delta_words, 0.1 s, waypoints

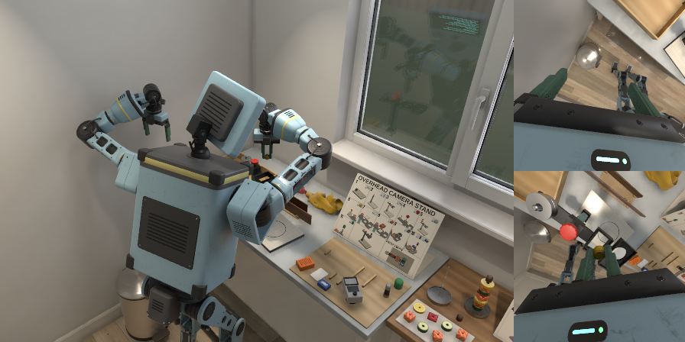R 44 1001 1644, 1 100 0, 100 -1 -6, 19. L -456 964 1759, -1 100 1, 88 1 -47, 110. Base. Camera 1370, 0 55 83, 100 0 0

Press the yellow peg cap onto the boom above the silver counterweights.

R left 36 up 1 away 37 ccw 2 close 19 L right 0 tipright 1 B500500500
